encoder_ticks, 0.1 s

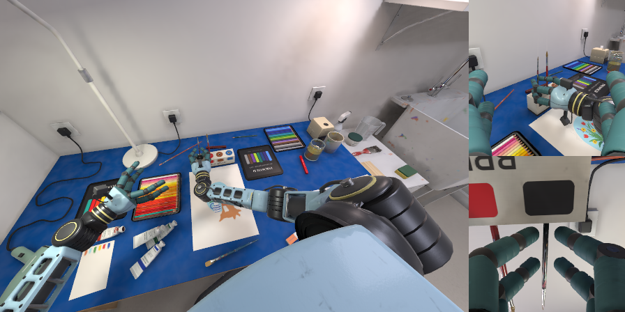R joints 24 13 -50 65 -71 -58 20, 640 -193 102, 94 -34 -3, 34 94 2, 14, tips 19 -15 131, 19 15 132, -19 15 131, -19 -15 132. L joints 25 40 -46 94 141 -31 -7, 522 25 225, 38 -93 0, -93 -38 0, 112, tips 19 66 131, 19 -66 131, -19 -66 131, -19 66 131. Torso joints 712. Base. Head -34 49. Camera 118 -43 670, 54 -37 -75, -56 -83 0
2318,2201,1480,2791,1240,1386,2275,14,19,-15,131,19,15,132,-19,15,131,-19,-15,132,2337,2501,1522,3123,3657,1695,1965,112,19,66,131,19,-66,131,-19,-66,131,-19,66,131,712,0,0,2048,1658,2603

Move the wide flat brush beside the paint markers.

2317,2201,1480,2794,1240,1384,2274,14,19,-15,131,19,15,132,-19,15,131,-19,-15,132,2337,2501,1522,3123,3657,1695,1965,112,19,66,131,19,-66,131,-19,-66,131,-19,66,131,712,0,0,2048,1658,2603
